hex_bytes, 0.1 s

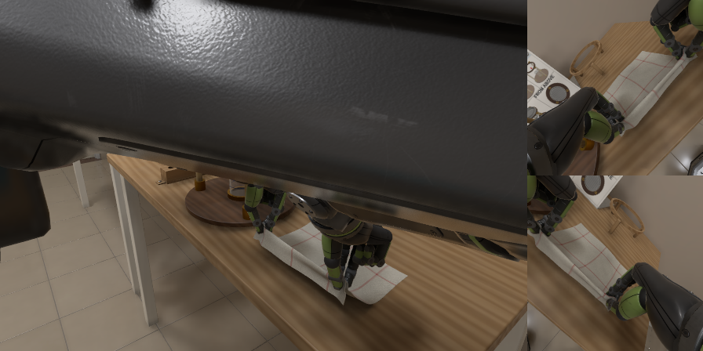R 117 335 424, 1 100 0, 65 0 76, 0, tips 16 33 123, 24 45 124, 7 44 124, -10 43 56, -22 42 51. L 5 335 576, -1 100 -1, -93 -1 -36, 0, tips 16 -34 124, 24 -46 124, 5 -44 124, -10 -43 56, -22 -42 51. Base. Camera 395, 0 38 93, 100 1 0

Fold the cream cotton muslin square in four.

8007FD7F0800800800FFF800800800800800800800800800800800800800800800800800800800800800FFF800800800800800800800800800800800800800800800800800800
